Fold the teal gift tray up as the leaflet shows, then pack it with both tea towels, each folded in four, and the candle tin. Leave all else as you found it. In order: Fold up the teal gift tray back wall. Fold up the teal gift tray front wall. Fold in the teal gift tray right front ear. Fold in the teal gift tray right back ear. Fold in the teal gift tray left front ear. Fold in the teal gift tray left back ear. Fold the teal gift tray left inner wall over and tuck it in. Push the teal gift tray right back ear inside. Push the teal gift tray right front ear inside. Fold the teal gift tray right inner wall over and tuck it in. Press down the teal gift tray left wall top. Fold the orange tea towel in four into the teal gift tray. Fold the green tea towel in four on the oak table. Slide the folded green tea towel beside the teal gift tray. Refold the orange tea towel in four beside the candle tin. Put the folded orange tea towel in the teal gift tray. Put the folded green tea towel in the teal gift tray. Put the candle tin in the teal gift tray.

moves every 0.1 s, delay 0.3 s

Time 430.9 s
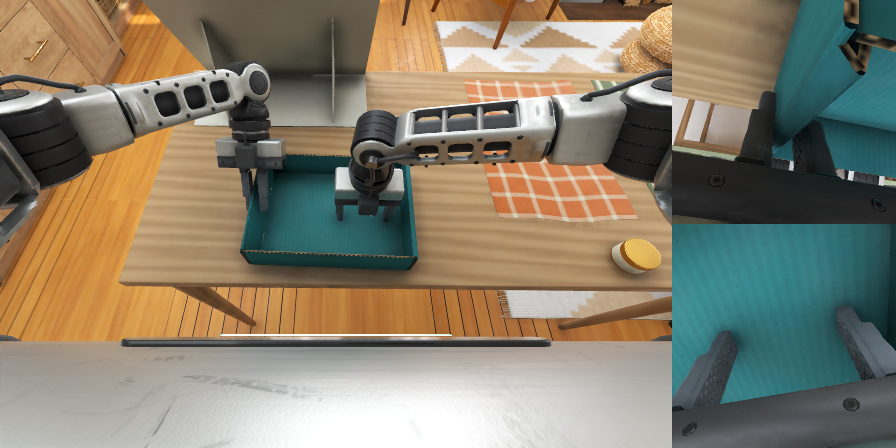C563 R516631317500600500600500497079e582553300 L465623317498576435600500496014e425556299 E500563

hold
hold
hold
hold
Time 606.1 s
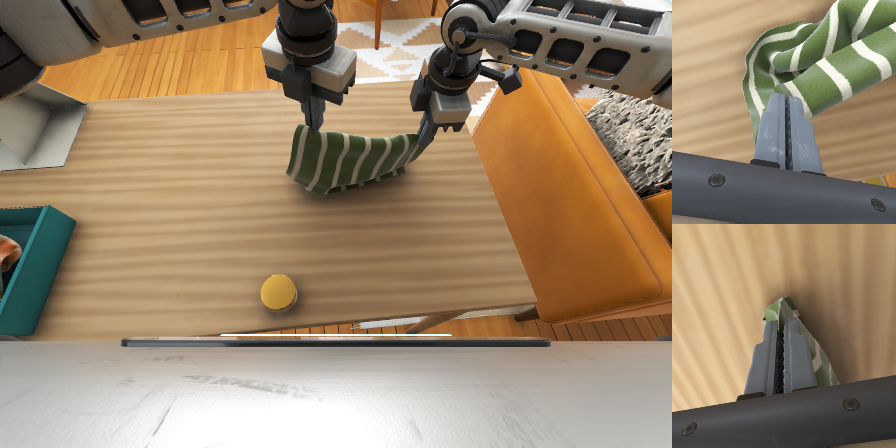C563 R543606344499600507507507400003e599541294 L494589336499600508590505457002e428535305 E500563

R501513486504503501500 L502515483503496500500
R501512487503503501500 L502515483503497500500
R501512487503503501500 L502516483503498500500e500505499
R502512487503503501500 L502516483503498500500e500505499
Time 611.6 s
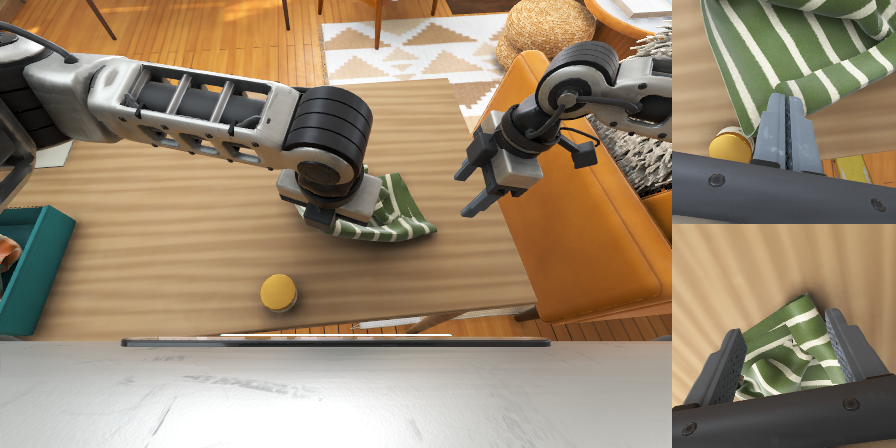C563 R557606315482598498496497400063e621539271 L500598301498598519595508468002e430546303 E500563

R505492502499499506500 L503470515501505496500
R505493502499499506500 L503470515501505496500
R506492502500500506500 L503470516501505497500
R506492501500500506500 L502469516501505497500
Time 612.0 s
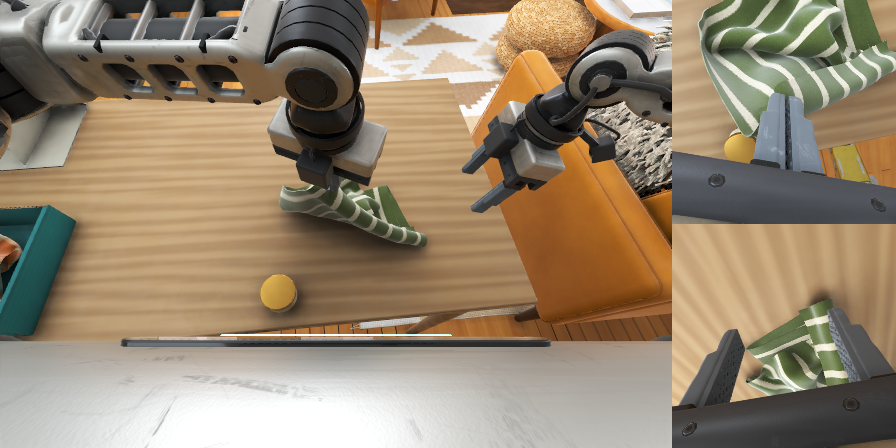C563 R559603315474597497498497400067e624537267 L501584307503598518592504462002e429539305 E500563

R506492501500499505500 L502469515501505497500
R505492502499499505500 L502469515501505496500
R506492502499499506500 L502470514501504496500
R506492502500499506500 L501469511502504496500
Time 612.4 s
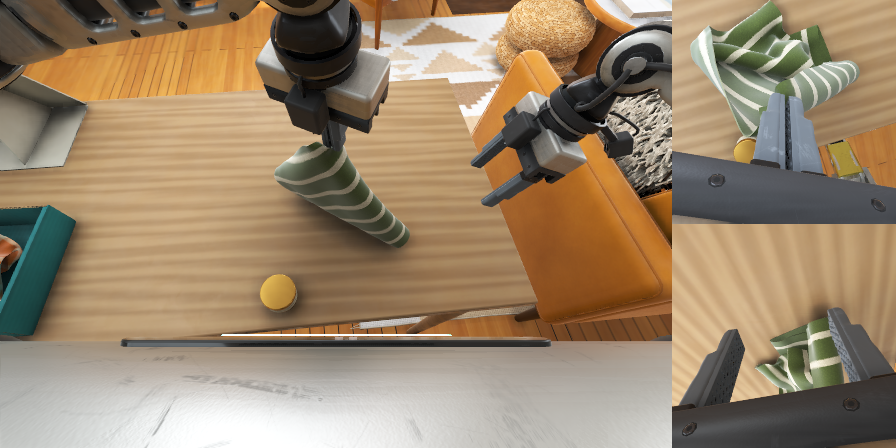C563 R562599316466594496499496400067e626536263 L502571314509598519589500455002e427533305 E500563

R506492502500499506500e501499496 L500468509503504496500e496483499
R505492502499499506500e502497495 L500467508504504496500e495482497
R505492502500499506505 L500466507504504496500
R506491502500499505500 L500466506503504496500
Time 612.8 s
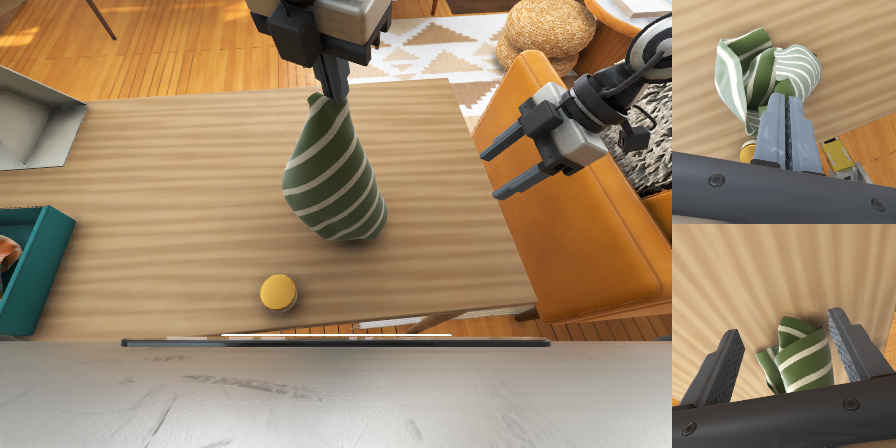C563 R564596317458591495501495400067e627535261 L503557319516596520586496449002e425527305 E500563

R506491502499500505497 L500466505503504496500
R506492502499500506500 L500467504504504496500
R506492502500499506500 L501468504504503496500
R504493501500499504500 L501473504503503497500
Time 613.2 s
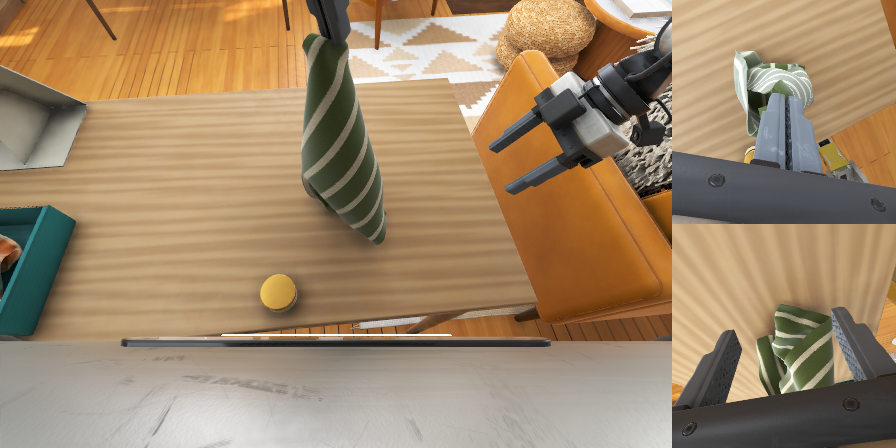C563 R567592318451587494503495400072e628534258 L503543322524594524583494444002e424520304 E500563

R503496501500500503500 L500481503502502497500
L499490501
hold
hold
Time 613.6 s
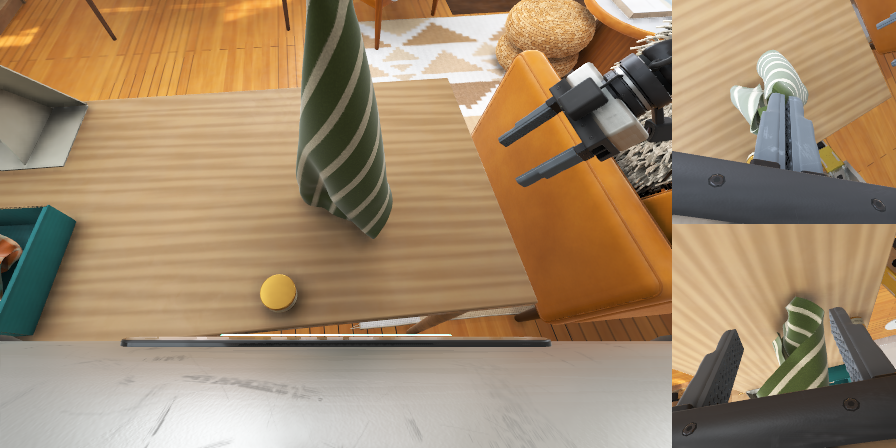C563 R569589318444583493504494400069e629533257 L503530324530591528580492440002e424515304 E500563

R500500500
hold
hold
L500500500500501500500
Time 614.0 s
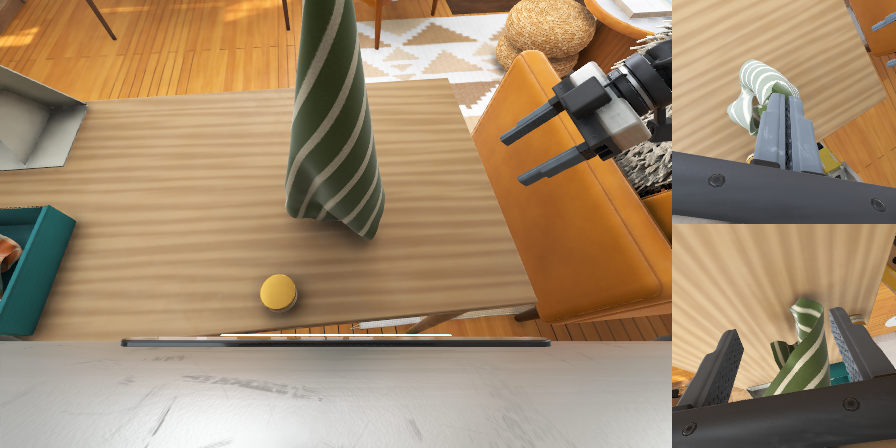C563 R569588319443582493504495400069e629533257 L503528324531591528579492440002e423514303 E500563

hold
hold
hold
hold
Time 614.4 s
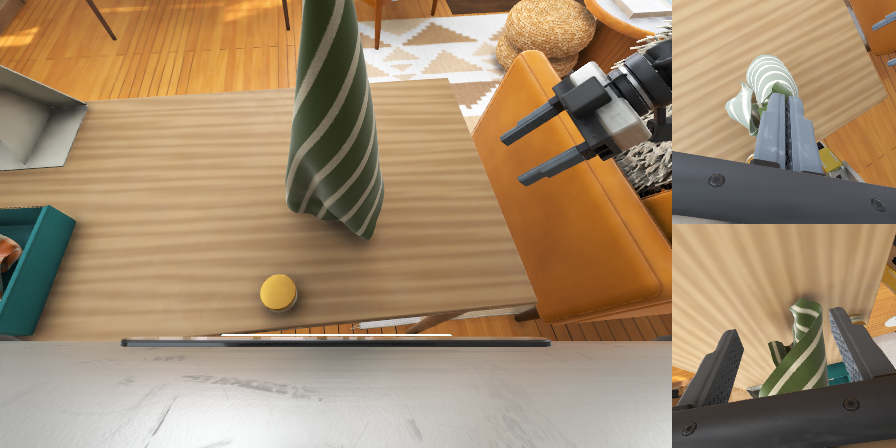C563 R569588319443582493504495400069e629533257 L503528324531591528579492439002e423514303 E500563

hold
hold
hold
hold
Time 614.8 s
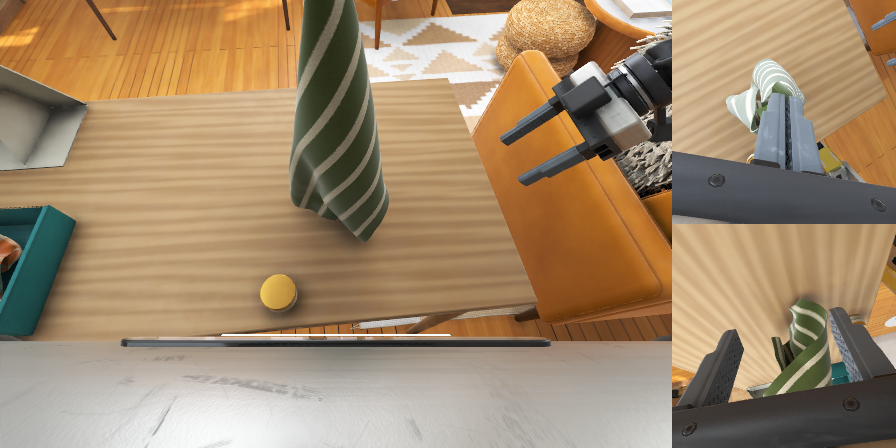C563 R569588319443582493504495400069e629533257 L503528324531591528579492439002e423514303 E500563

hold
hold
hold
hold
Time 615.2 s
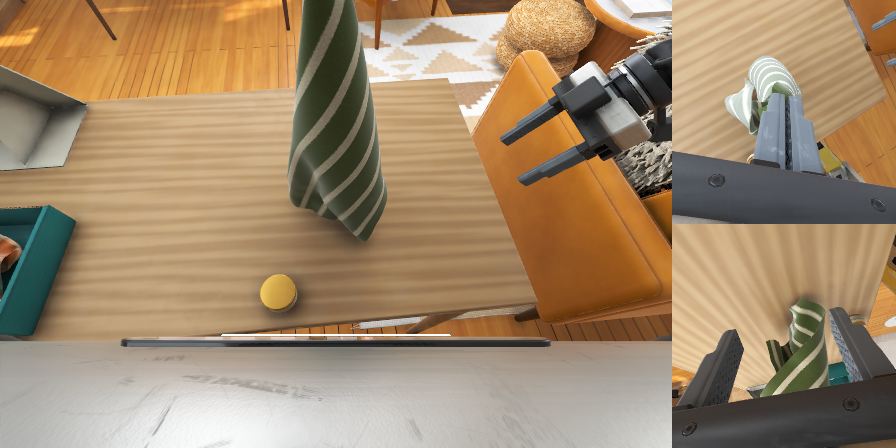C563 R569588319443582493504495400069e629533257 L503528324531591528579492439002e423514303 E500563

hold
hold
hold
hold
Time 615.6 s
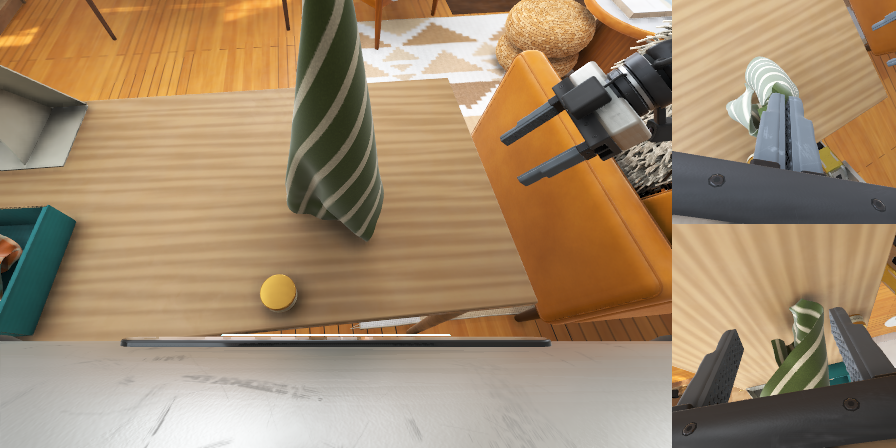C563 R569588319443582493504495400069e629533257 L503528324531591528579492439002e423514303 E500563

hold
hold
hold
hold
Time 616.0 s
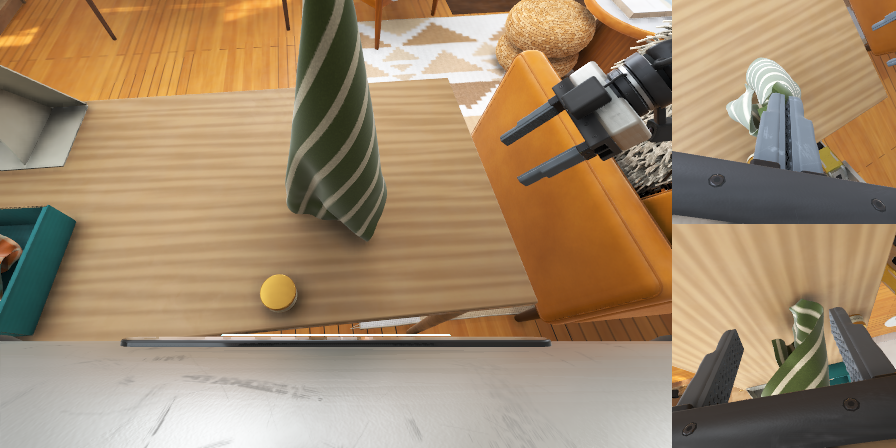C563 R569588319443582493504495400069e629533257 L503528324531591528579492439002e423514303 E500563

hold
hold
hold
hold
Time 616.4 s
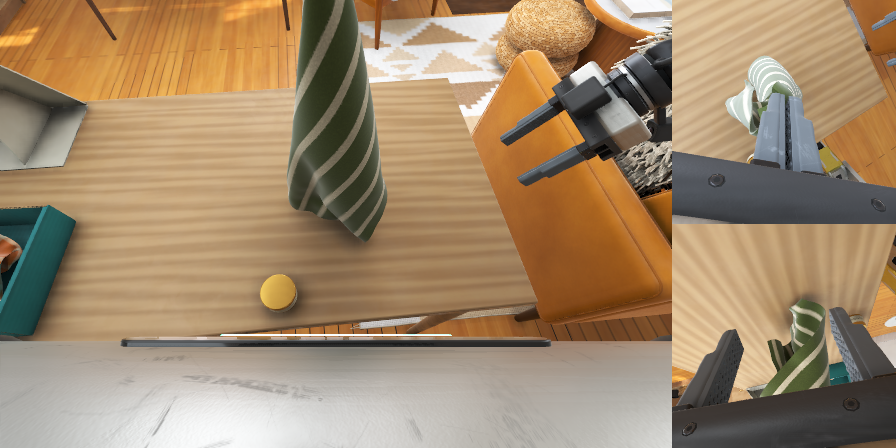C563 R569588319443582493504495400069e629533257 L503528324531591528579492439002e423514303 E500563

R499499499500499501504 L500499500501503501500
R498499499500499502500 L500498500503506502500
R497499500500500504500 L500497499504510504500
R496498501500500505500 L500497499505513505500
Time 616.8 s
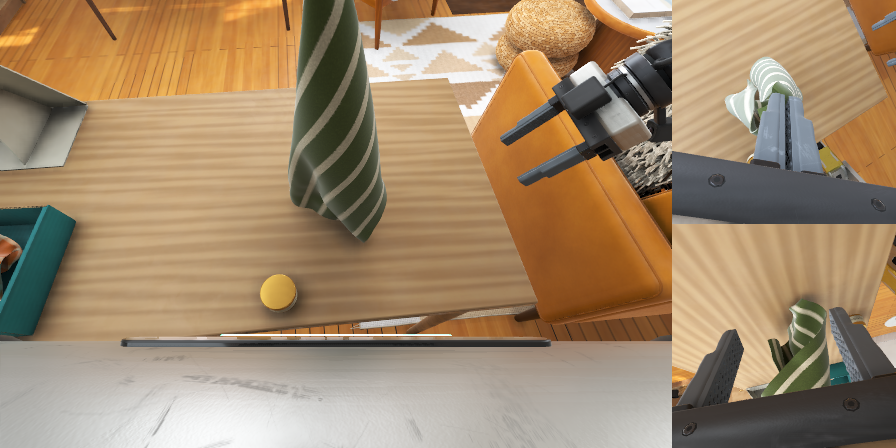C563 R569588318443582493504495400069e629533257 L503528324531591528579492439002e423514303 E500563

R496498501500500505500 L499497499505514505500
R495498501500500505500 L499496498505514505500
R495498500500499505500 L499496498506515505500
R495498500500499505500 L500496498506515505500
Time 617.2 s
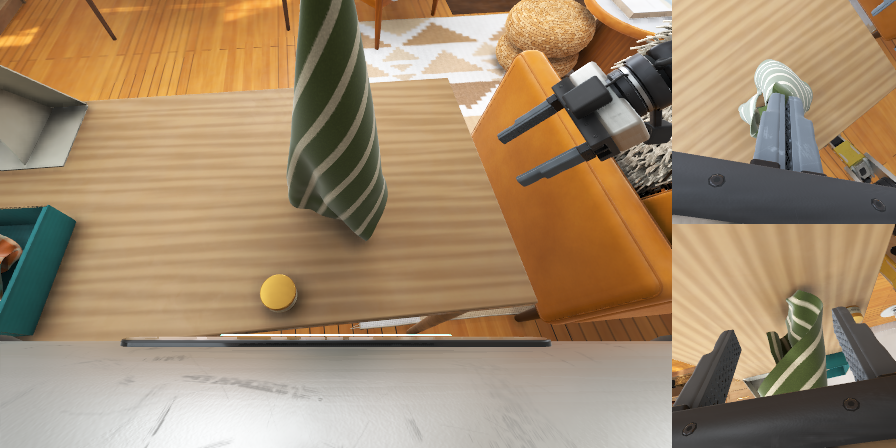C563 R568588319438579493505495400073e629534256 L503527324530591529568501427002e424513304 E500563

R495498500500500505500 L499497499505514505500
R496498500500500505500 L499497499505514505500
R496498501500499505500 L499496499506514505500
R496498501500499505500 L499496498506514505500e497491497
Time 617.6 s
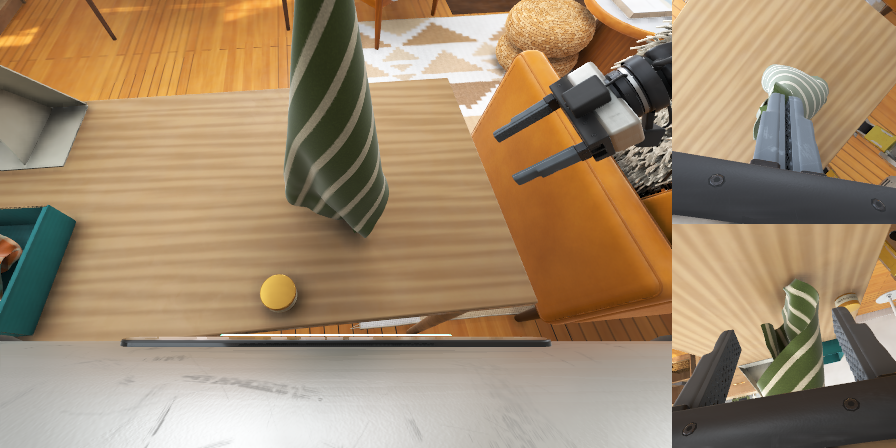C563 R565587319433574492506495400073e629534257 L502526323530591530550512414002e424512303 E500563

R495498500500500505500 L499496498505514506500e497490497
R495498500500500505504 L500496498505514505500e499493498
R496498500500500505500 L500497499505514505500
R496498500500499505500 L499497499505514505500
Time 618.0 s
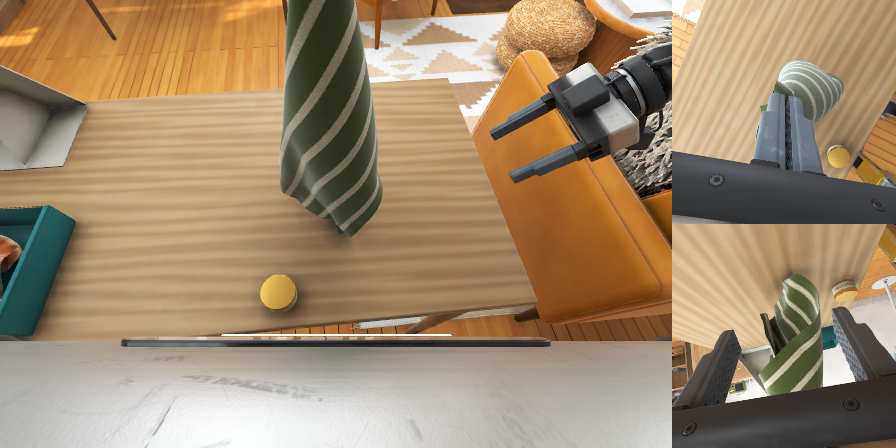C563 R564586319428568492507496400073e628535257 L502524322529590531530523407002e423510303 E500563

R496497500500499505500 L499496499506514505500
R495498500500500505500 L500496498506515505500
R495498500500500505500 L500496498505515505500
R495498500500499506500 L500496498505514505500
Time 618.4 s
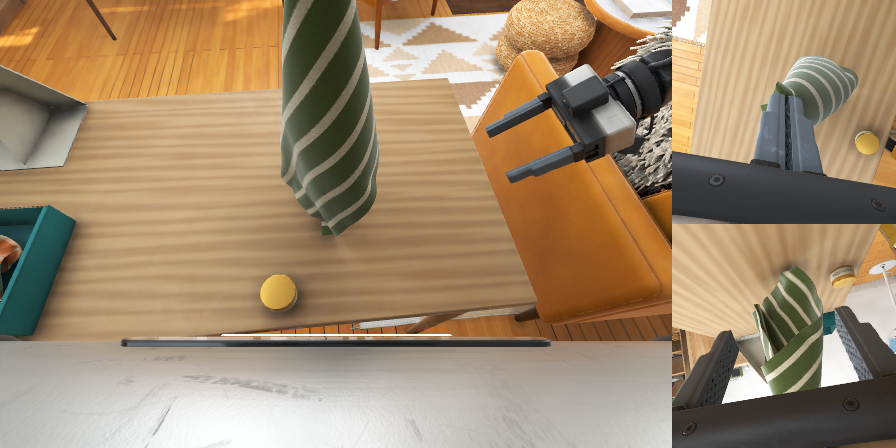C563 R562585319423563491508496400077e628536257 L502523322529590532507531405002e423508302 E500563

R496498500500499506500 L499496499506514505500e497493497
R496498500500500505500 L499496499506514505500e494487494
R496497500500500505500 L499496498505514505500e496489495
R496497501500500505500 L499496498505514505500
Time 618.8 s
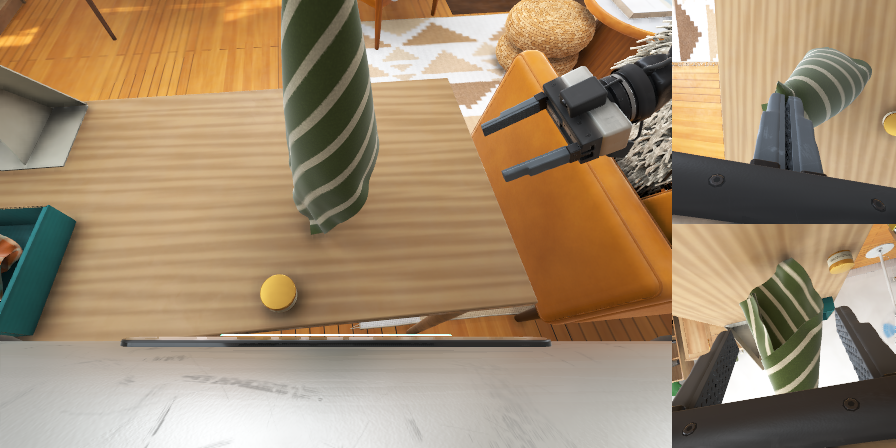C563 R560584319418556491509497400077e628537257 L502521321529590533484539409002e423508302 E500563

R496498501500499505500 L500497499505514505500
R495498500500499505504 L500497499506514505500
R495498500500500505500 L500496498506515505500
R496498500500500505500 L499496498505515505500
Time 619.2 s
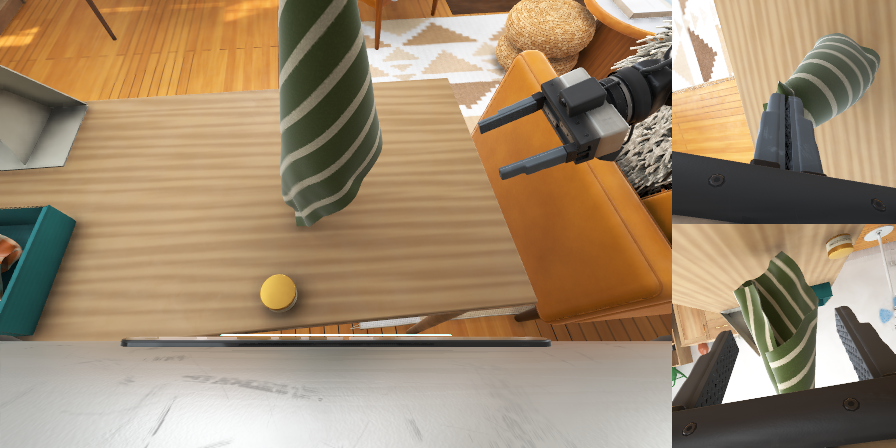C563 R558583319414550490510498400077e628538258 L501519320529589534462544418002e421504300 E500563

R496498500500499505500 L499496499505514506500
R496498500500499505500 L500497499505514506500
R496498500500500505500 L500496499506514505500
R496498500500500505503 L500497498506514504500
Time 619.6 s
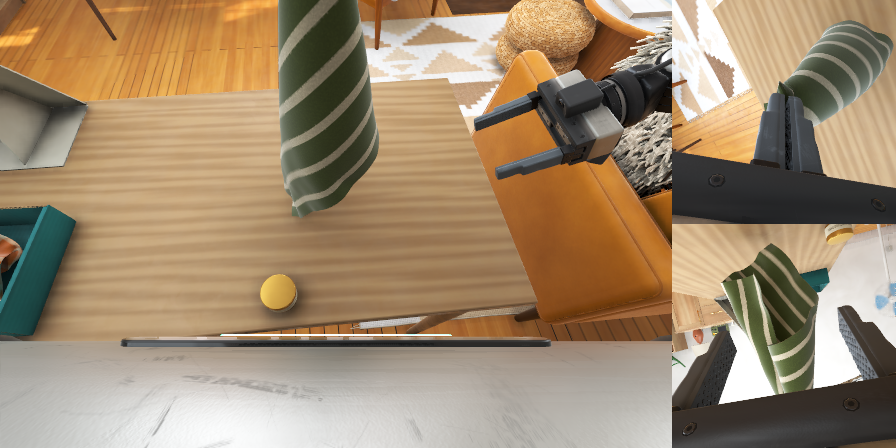C563 R556582319410543490511498401081e627539259 L501518320530589535442546433002e421504300 E500563

R497498500500500504500 L500497499504511504500
R498498500500500503500 L500498500503508503500
hold
R499500500500500500503
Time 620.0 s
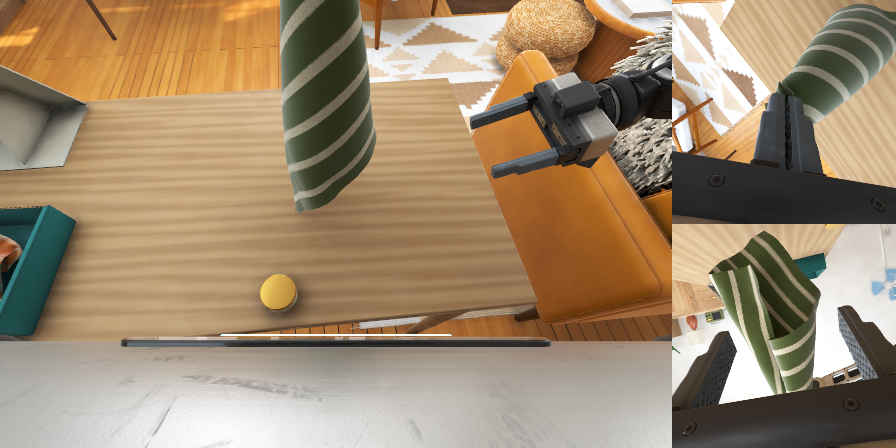C563 R554581319407536489511499401081e627541259 L501516319531588536427546450002e421504300 E500563

R499500500500500500495 L500500500500500500500
L500500500
hold
hold
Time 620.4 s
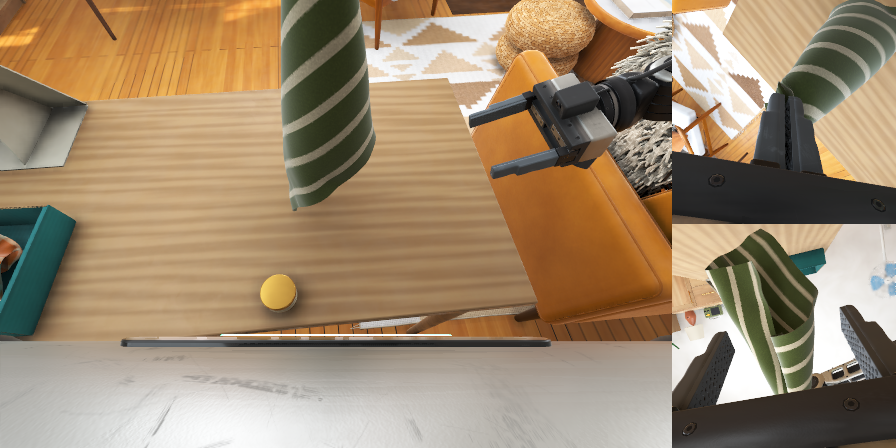C563 R554581319407535489511499401079e627541259 L501516319531588536423546455002e421504300 E500563

hold
hold
hold
hold
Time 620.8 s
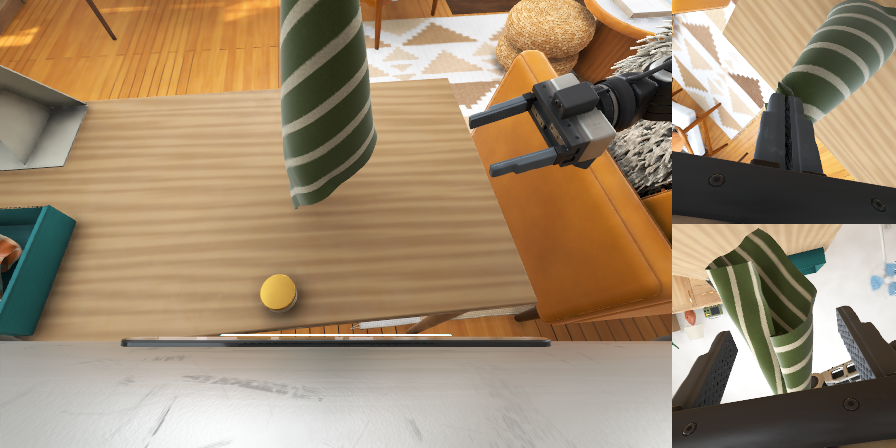C563 R554581319407535489511499401079e627541259 L501516319531588536423546455002e421504300 E500563

hold
hold
hold
hold
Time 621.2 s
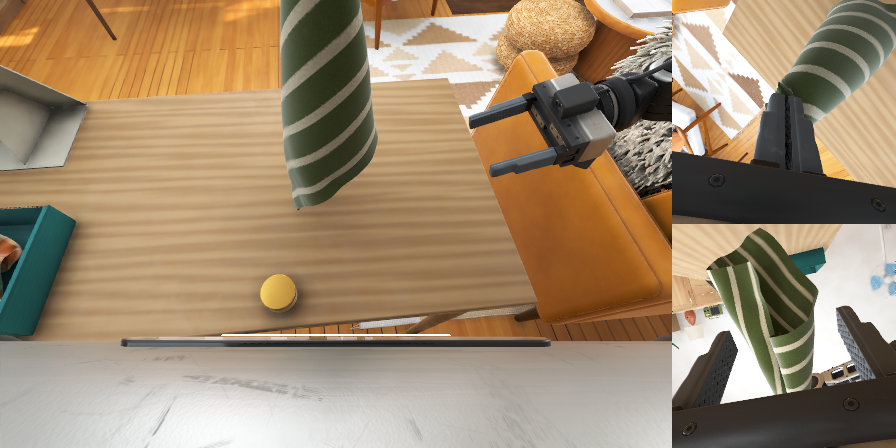C563 R554581319407535489511499401079e627541259 L501516319531588536423546455002e421504300 E500563

hold
hold
hold
hold
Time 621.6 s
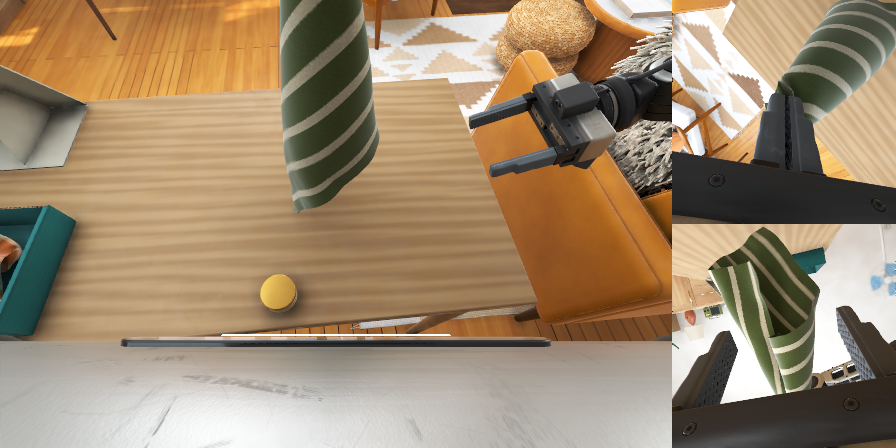C563 R554581319407535489511499401079e627541259 L501516319531588536423546455002e421504300 E500563

hold
hold
hold
hold
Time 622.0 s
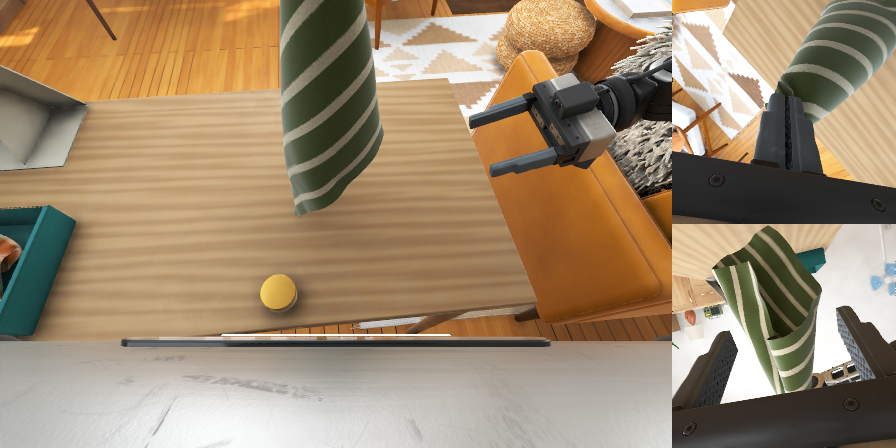C563 R554581319407535489511499401079e627541259 L501516319531588536423546455002e421504300 E500563

hold
hold
hold
hold
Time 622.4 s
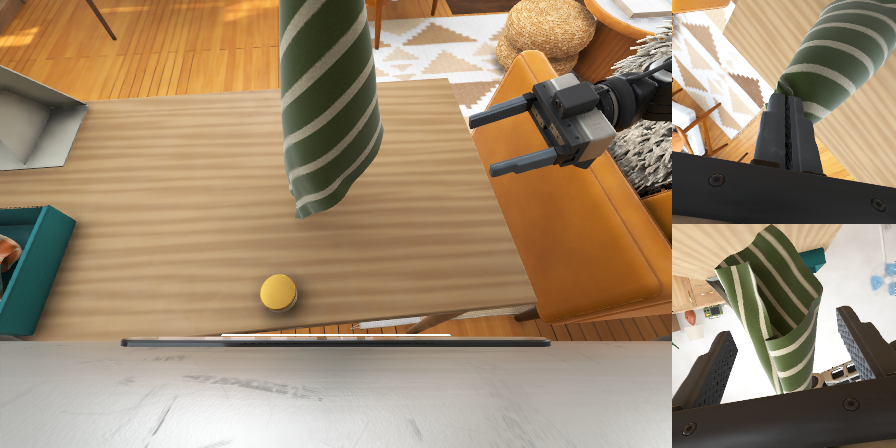C563 R554581319407535489511499401079e627541259 L501516319531588536423546455002e421504300 E500563

hold
hold
hold
hold
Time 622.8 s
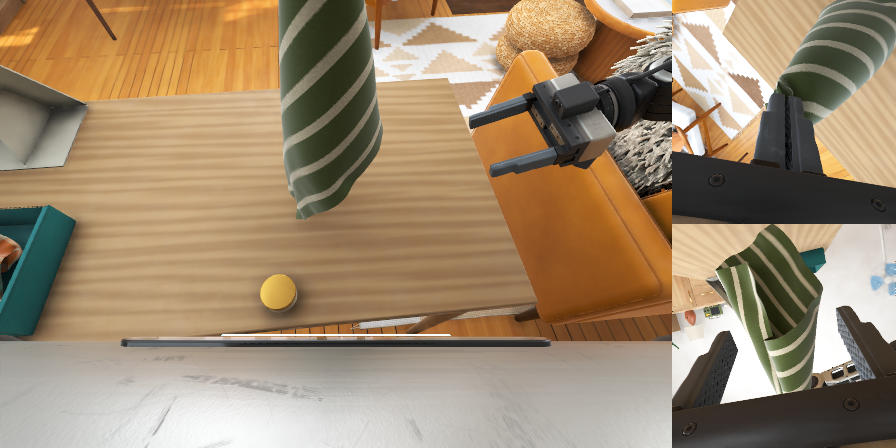C563 R554581319407535489511499401079e627541259 L501516319531588536423546455002e421504300 E500563

hold
R498494502500500504500
R495488504499500508500
R491482505499500512500
R489477505499500515500
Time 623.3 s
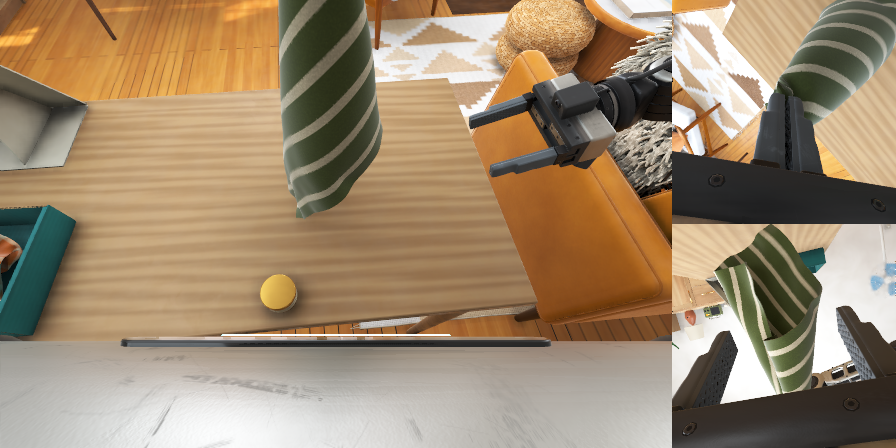C563 R554581319407534489511500401079e627541259 L501516319531588536423546455002e421504300 E500563

R488473506498500516500
R489473506498500516500e495505509
R491479505499500514500
R493485504499500510500
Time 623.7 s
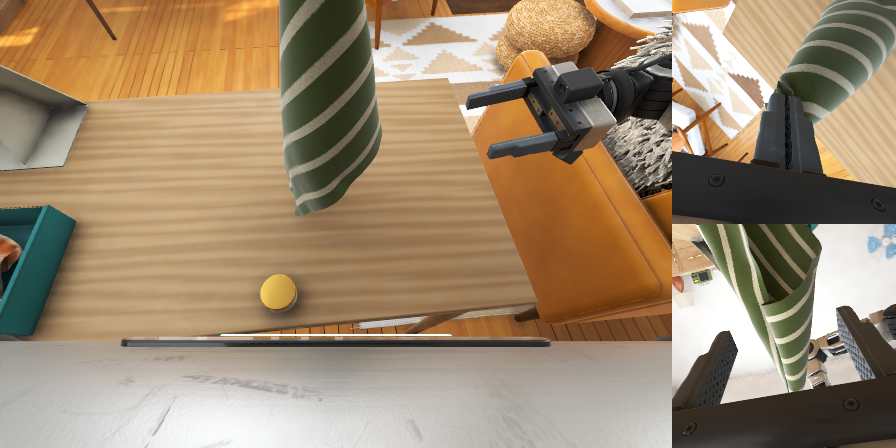C563 R550572321402515489511500401079e625544261 L501516319531588536423546455002e421504300 E500563

R496492502499500505500
hold
hold
hold
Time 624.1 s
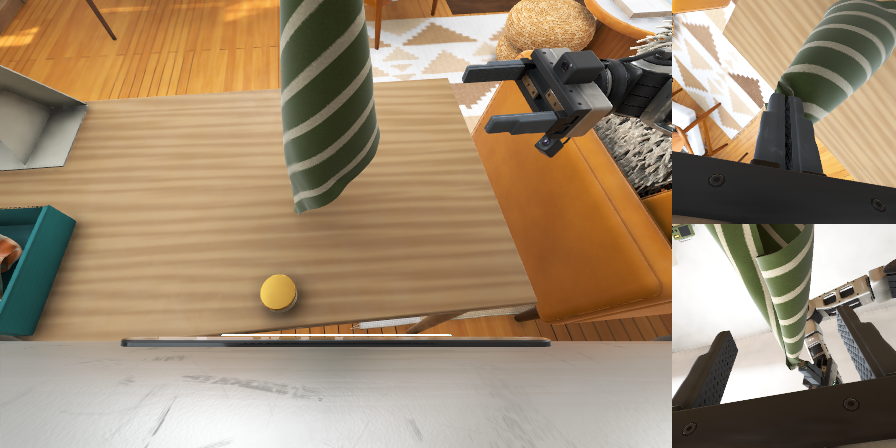C563 R546563323401497488512500401079e623546264 L501516319531588536423546455002e421504300 E500563

hold
hold
L500500500501504502500
L500500500502507503500
L500500499504510504500
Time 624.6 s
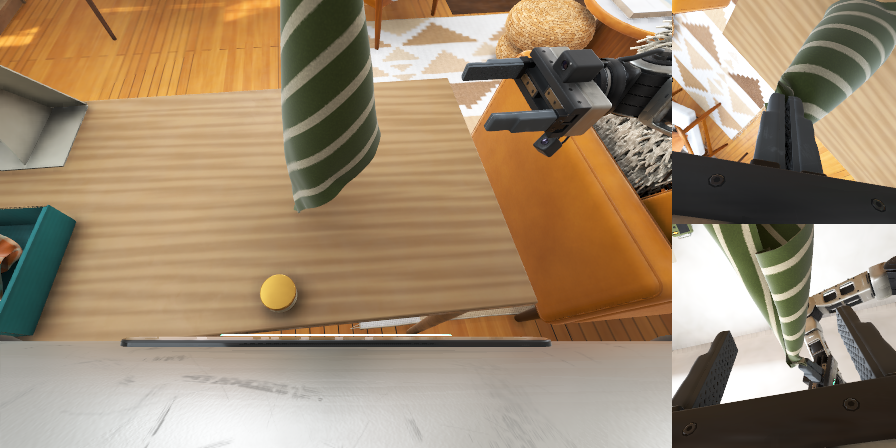C563 R546563323401497488512500401079e623546264 L501516319531588536423546455002e421504300 E500563

L500500499505513505500
L500499500505515506500
L500499501505515506500
L500500500505515506500
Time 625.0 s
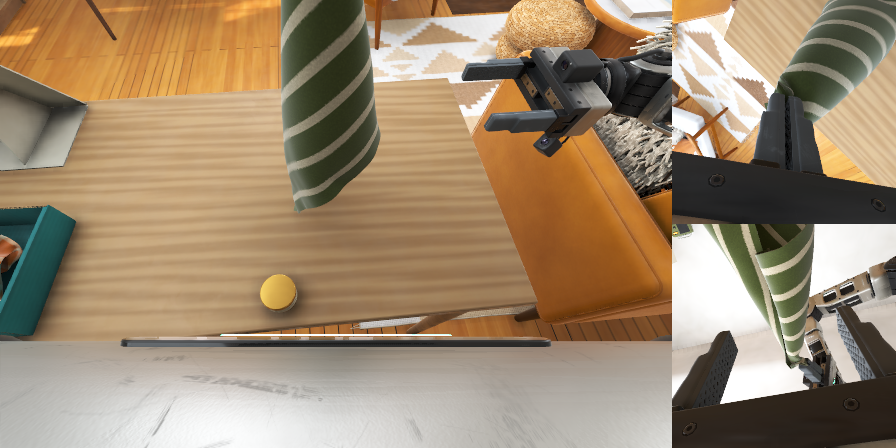C563 R546563323401497488512500401079e623546264 L501516319531588536418544464002e422504300 E500563

L500500500505515506500
L500500500506515506500
L500500500506515506500
L500500500505515506500
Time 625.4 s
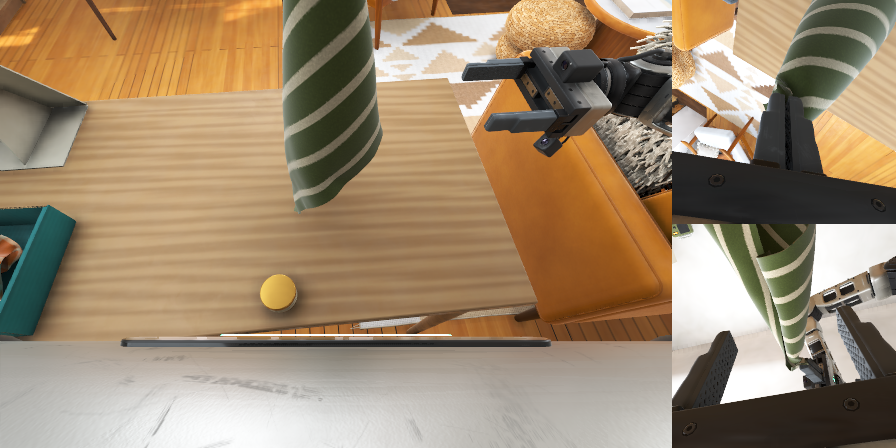C563 R546563323401497489512500401079e623546264 L501516319531588536409538486002e422504301 E500563

L500500500505515506500
L500500500505515506500
L500500500505514506500
L500500500505514506500
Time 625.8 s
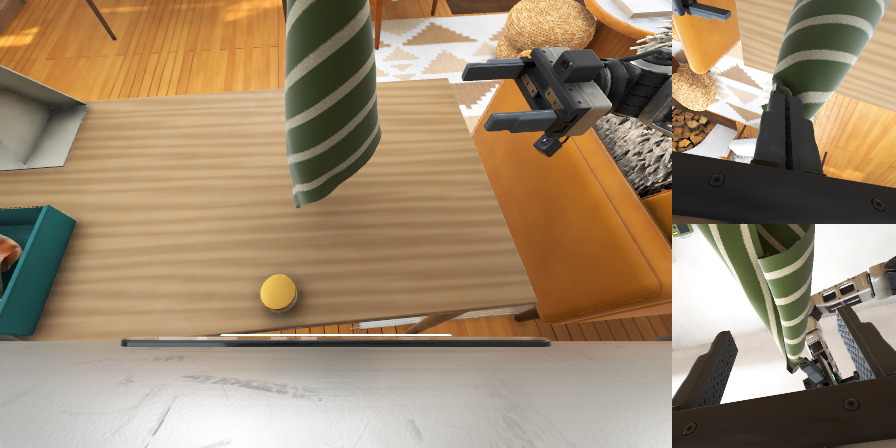C563 R546563323401497489512500401079e623546264 L501516319531588536405529510002e422505301 E500563

L500500500505515506500
L500500499505515506500e498496498
L500500499505515506500e495493496
L500500500505515506500e494491495
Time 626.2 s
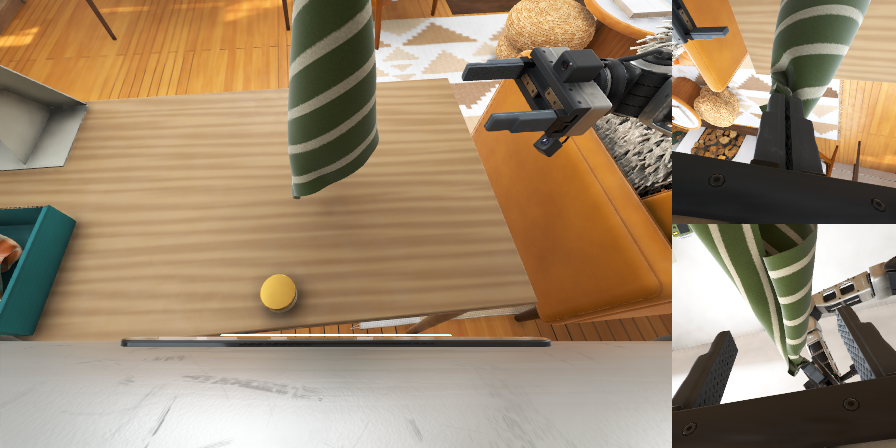C563 R546563323401497489511500401079e623546264 L501516319531588536408519533002e423505301 E500563

L500502500505515506500
L500508500505515505500
L500515500505514505500
L500517500504511505500
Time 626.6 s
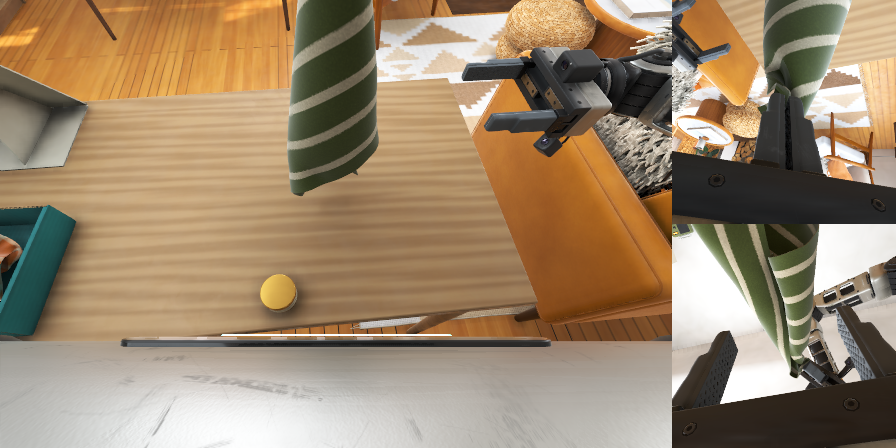C563 R546563323401497488512500401079e623546264 L501516319531588535416508554002e421503300 E500563

L500515500503508504500
L500508500
hold
L500500500
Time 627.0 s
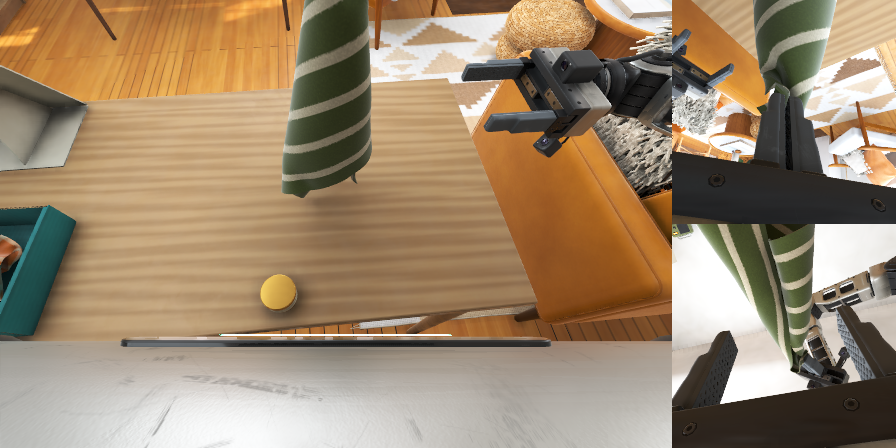C563 R546563323401497489512500401079e623546264 L501521319531588535429497570002e420506300 E500563

L500500500500501500500
hold
hold
hold
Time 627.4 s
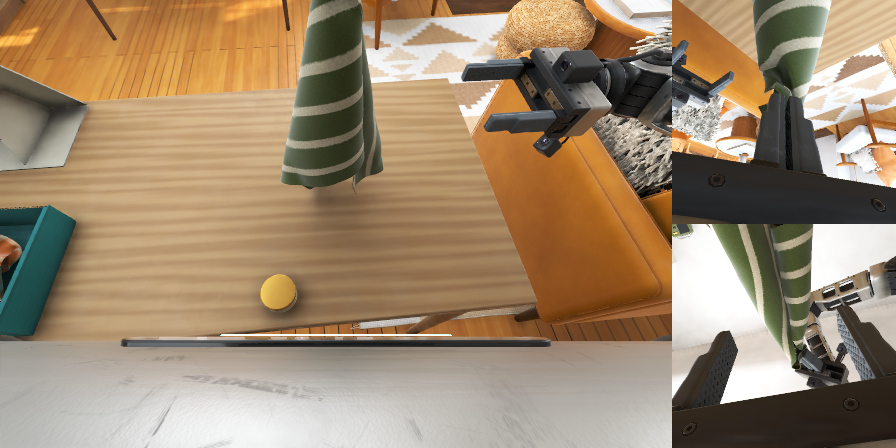C563 R546563323401497488512500401079e623546264 L501523319531588535431495573002e420507301 E500563

hold
hold
hold
hold
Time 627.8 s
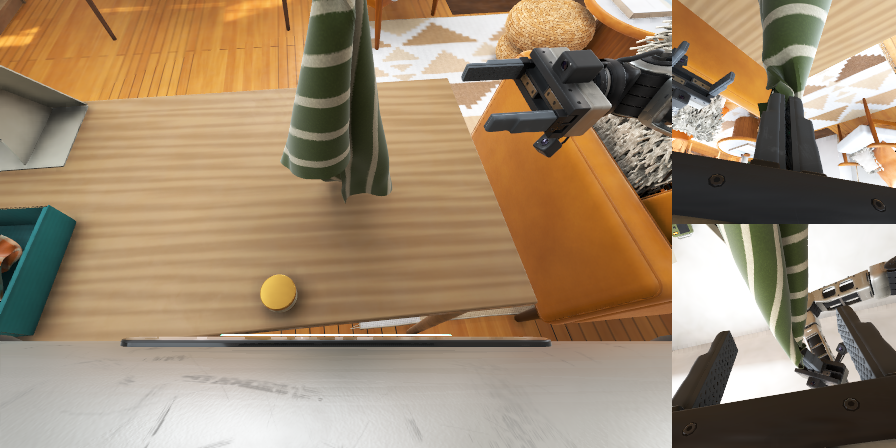C563 R546563323401497489512500401079e623546264 L501523319531588535432495573002e419507301 E500563

hold
hold
hold
hold
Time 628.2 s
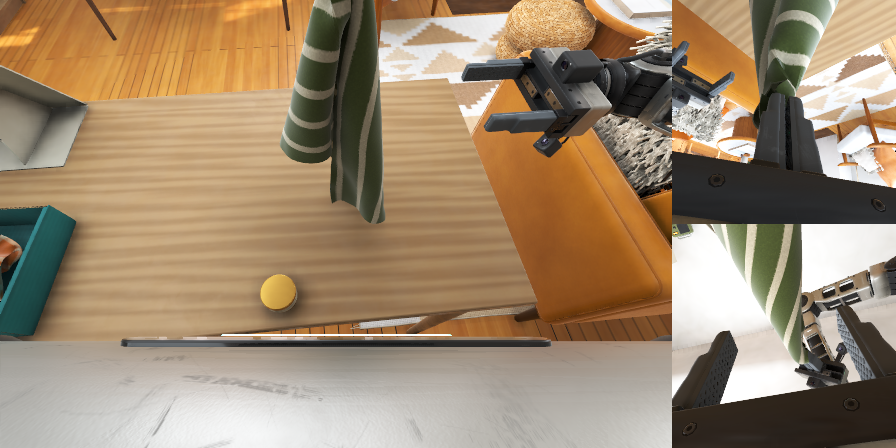C563 R546563323401497489512500401079e623546264 L501523319531588535432495573002e419507301 E500563

hold
hold
hold
hold
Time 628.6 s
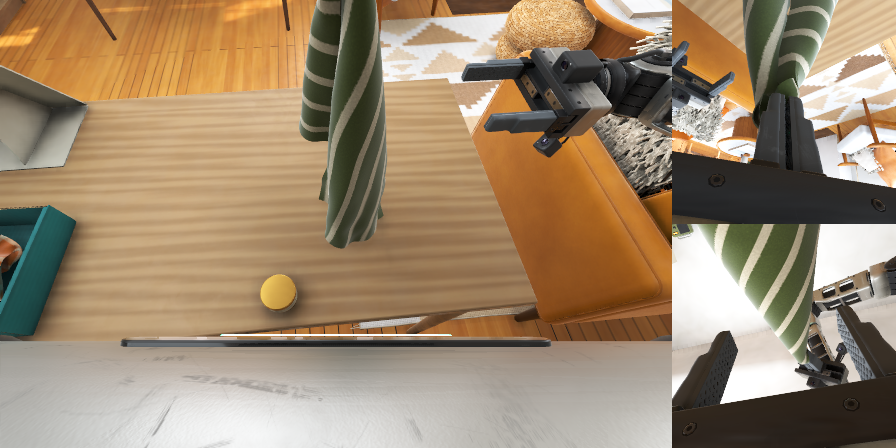C563 R546563323401497489512500401079e623546264 L501523319531588535432495573002e419507301 E500563

hold
hold
hold
hold
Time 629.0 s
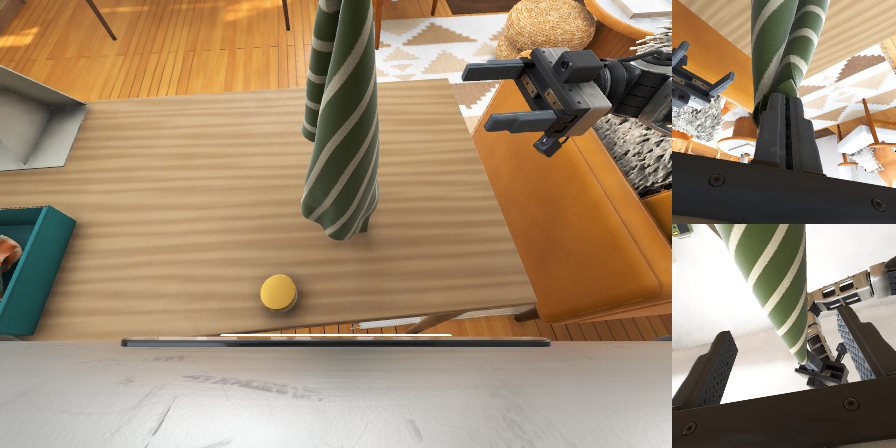C563 R546563323401497489512500401079e623546264 L501523319531588535432495573002e419507301 E500563

hold
hold
hold
hold
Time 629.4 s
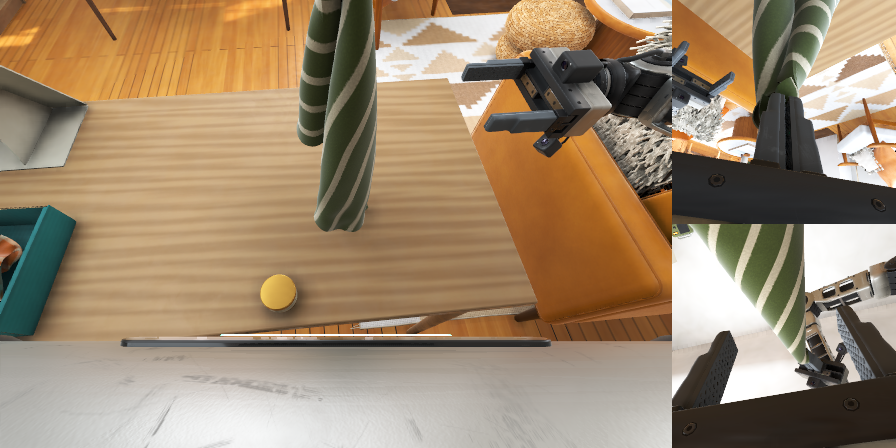C563 R546563323401497489512500401079e623546264 L501523319531588535432495573002e419507301 E500563

hold
hold
hold
hold
